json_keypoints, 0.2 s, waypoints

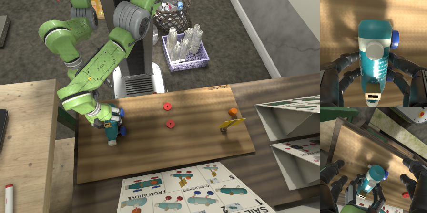R 420 -194 124, 22 12 -97, -52 85 -1, 110, tips 18 -63 147, 18 63 147, -18 62 147, -18 -62 147. L 539 -149 62, -1 18 -98, -1 98 18, 46, tips 19 31 146, 18 -31 146, -18 -31 146, -18 31 146. Base. Camera 798 -10 740, -39 12 -91, 18 98 5
{"right": {"points": [394.0, -209.1, 240.7, 453.8, -249.6, 125.0, 386.2, -138.9, 124.0], "thumb": [18.1, -62.9, 146.6], "index": [18.4, 62.9, 146.6], "middle": [-18.4, 62.3, 147.1], "ring": [-18.4, -62.3, 146.7]}, "left": {"points": [539.9, -170.6, 179.6, 538.8, -116.8, 67.4, 539.4, -182.0, 55.7], "thumb": [18.5, 31.5, 146.2], "index": [18.4, -30.8, 146.4], "middle": [-18.4, -31.1, 146.4], "ring": [-18.4, 31.1, 146.2]}, "base": [0.0, 0.0, 0.000]}

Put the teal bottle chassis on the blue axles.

{"right": {"points": [393.9, -208.0, 240.7, 453.9, -248.7, 125.0, 386.0, -137.6, 124.0], "thumb": [18.1, -62.6, 146.6], "index": [18.4, 62.6, 146.5], "middle": [-18.4, 62.7, 147.0], "ring": [-18.4, -62.7, 146.7]}, "left": {"points": [540.1, -169.7, 179.7, 539.0, -108.6, 68.5, 539.9, -189.8, 54.4], "thumb": [18.5, 40.9, 146.4], "index": [18.4, -40.8, 146.7], "middle": [-18.4, -41.1, 146.6], "ring": [-18.4, 40.9, 146.3]}, "base": [-0.2, -0.3, 0.000]}
